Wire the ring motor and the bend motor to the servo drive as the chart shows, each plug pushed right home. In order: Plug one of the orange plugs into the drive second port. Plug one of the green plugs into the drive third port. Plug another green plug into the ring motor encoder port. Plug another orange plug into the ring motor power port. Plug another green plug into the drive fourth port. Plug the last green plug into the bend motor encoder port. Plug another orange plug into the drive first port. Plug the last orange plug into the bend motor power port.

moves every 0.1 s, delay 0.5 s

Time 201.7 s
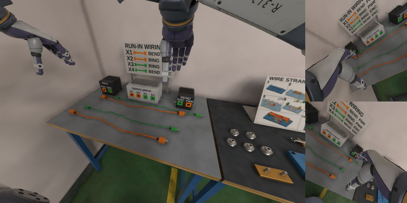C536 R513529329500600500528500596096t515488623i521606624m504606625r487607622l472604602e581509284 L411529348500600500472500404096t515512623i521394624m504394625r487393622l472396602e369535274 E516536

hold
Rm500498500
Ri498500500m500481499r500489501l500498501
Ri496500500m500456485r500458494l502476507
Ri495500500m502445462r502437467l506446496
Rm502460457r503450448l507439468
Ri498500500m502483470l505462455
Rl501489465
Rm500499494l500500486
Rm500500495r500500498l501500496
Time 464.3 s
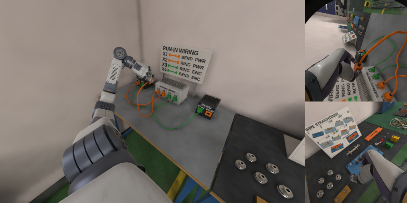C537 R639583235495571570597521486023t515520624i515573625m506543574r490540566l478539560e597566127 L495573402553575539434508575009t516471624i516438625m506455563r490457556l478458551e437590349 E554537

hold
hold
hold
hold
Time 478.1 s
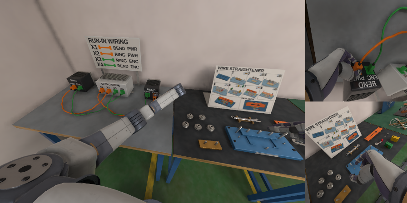C541 R616581307459571557590521538023t515520624i515573625m506543574r490540566l478539560e636564193 L505624405429518568487402512008t516468623i515437625m506455563r490457556l478458551e478597326 E523541

Lt505465484
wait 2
Lt502481494i503520493
L500500500t500499500i500500501
Lt500502500i500498500
L500500500t500503500i500496500
Lt500510500i500491499m500500502r500501502l500501501
Lt499511500i500490499m500503504r500503503l500501503
Lt499507500i500495499m500502507r500502506l500501503
Li500499500m500501507r500501504l501502505
Lm500499506l500500503
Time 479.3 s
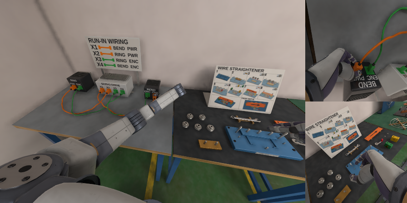C541 R616581307459571557590521538023t515520624i515573625m506543574r490540566l478539560e636564193 L505624405429518568487402512011t516471624i515434626m506455563r490457556l478458551e478597326 E523541

Lm500499504r500500502l500499503
Li500501500r500500502l500500502
L501500500m500500502r500500502l500500502
Lr500500502
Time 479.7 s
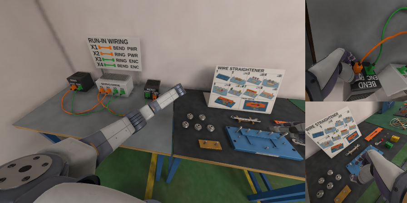C541 R616581307459571557590521538023t515520624i515573625m506543574r490540566l478539560e636564193 L505624405429518568486402512025t515481624i515425625m506457567r490460560l478459554e478597326 E523541

Lr500500502l501500501
Ll501501501
hold
hold
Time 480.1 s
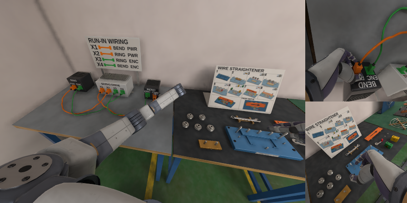C541 R616581307459571557590521538023t515520624i515573625m506543574r490540566l478539560e636564193 L505624405429518568486402512025t515481624i515426625m506457573r490460563l478460558e478597326 E523541

L507499496
L514499492i500499500
L520499488500500499500
L521497486500500498500
L518489487499501492500
L515480489499501487500t500501500
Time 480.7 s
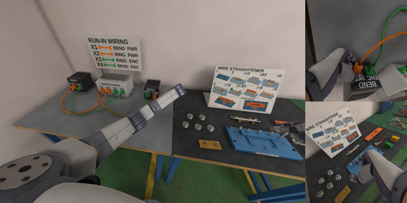C541 R616581307459571557590521538023t515520624i515573625m506543574r490540566l478539560e636564193 L506624405429518568486402512025t515481624i515426625m506457574r490460566l479461560e478597326 E523541

L508475491498501484500
L504475491498501483500i500499500
L500477491498501483500
L498479491498501483500
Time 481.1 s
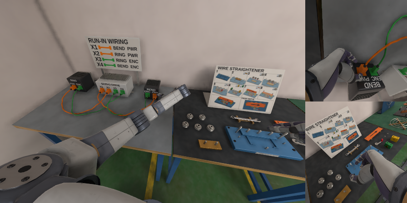C541 R616581307459571557590521538023t515520624i515573625m506543574r490540566l478539560e636564193 L512623400429519568485402512025t515481624i515425625m506457574r490460566l479461560e482596324 E523541

L497481491498501483500e485506502
L496481490498501483500t500501500e482504505
L496481489498501484500e481502506
L497482489498501484500i500499500e481501505
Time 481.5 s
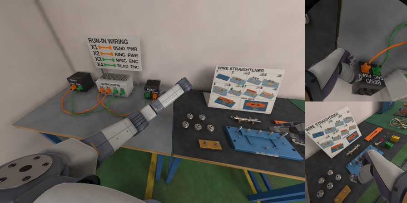C541 R616581307459571557590521538023t515520624i515573625m506543574r490540566l478539560e636564193 L517615396436535569466407515026t515482624i515425625m506457574r490460566l479461560e480598324 E523541

L497482489498501484500e481500504
L496481488498501483500t500501500e480501504
L495481488498501483500e479501504
L495482488497501483500i500499500e479501503
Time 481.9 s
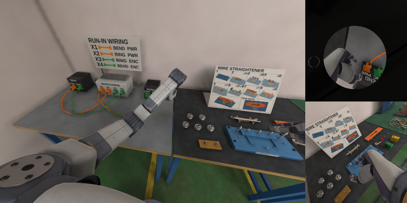C541 R616581307459571557590521538023t515520624i515573625m506543574r490540566l478539560e636564193 L516607392448551569444419518027t515482624i515424625m506457574r490460566l479461560e474600325 E523541

L494482488497501483500e479501502
L493482487498501483500t500501500e477502501
L491482487498501483500e475503501
L489482487498501483500t500501500i500499500e474503500
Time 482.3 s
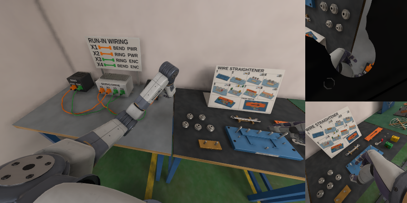C541 R616581307459571557590521538023t515520624i515573625m506543574r490540566l478539560e636564193 L516600387463563568428434521028t515482624i515423625m506457574r490460566l479461560e466601327 E523541

L488482486498502483500e473503498
L487482485498502484500t500501500e472503497
L487484486498501484500e472503496
L488485487498501485500t500501500i500499500e473502495
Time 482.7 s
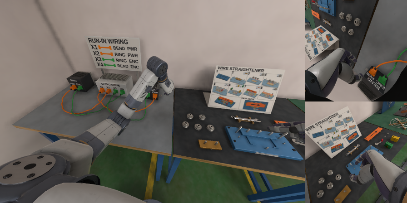C541 R616581307459571557590521538023t515520624i515573625m506543574r490540566l478539560e636564193 L514593382480572566415454524029t515483624i515423625m506457574r490460566l479461560e457602328 E523541

L490487489498501487500
L492488491498501490500t500501500
L493491492498501492500
L495493494499501494500
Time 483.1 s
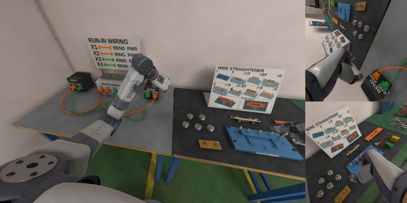C541 R616581307459571557590521538023t515520624i515573625m506543574r490540566l478539560e636564193 L510586376499576565407476527030t515484624i515422625m506457574r490460566l479461560e446603327 E523541

L497496497500500496500
hold
L500500500500500500500
hold
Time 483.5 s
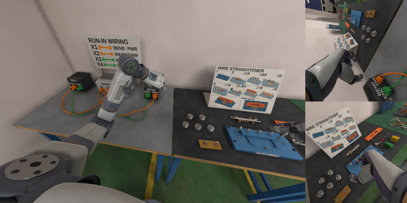C541 R616581307459571557590521538023t515520624i515573625m506543574r490540566l478539560e636564193 L507580371514577563404494528031t515485624i515421625m506457574r490460566l479461560e438605325 E523541

hold
hold
hold
hold
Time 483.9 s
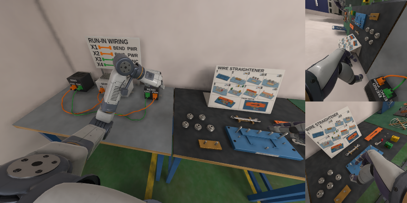C541 R616581307459571557590521538023t515520624i515573625m506543574r490540566l478539560e636564193 L505578370519576562404500529032t515485624i515421625m506457574r490460566l479461560e437606324 E523541

hold
hold
hold
hold
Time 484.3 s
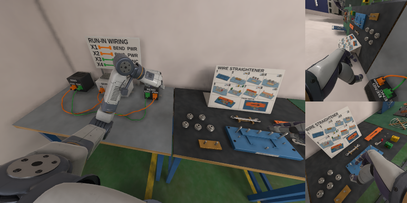C541 R616581307459571557590521538023t515520624i515573625m506543574r490540566l478539560e636564193 L505578370519576562404500529032t515485624i515421625m506457574r490460566l479461560e437606324 E523541

hold
hold
hold
hold
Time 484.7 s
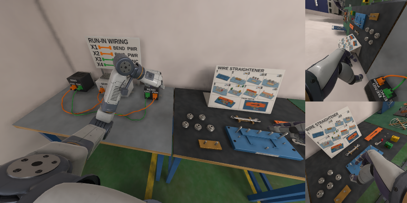C541 R616581307459571557590521538023t515520624i515573625m506543574r490540566l478539560e636564193 L505578370519576562404500529032t515485624i515421625m506457574r490460566l479461560e437606324 E523541

done
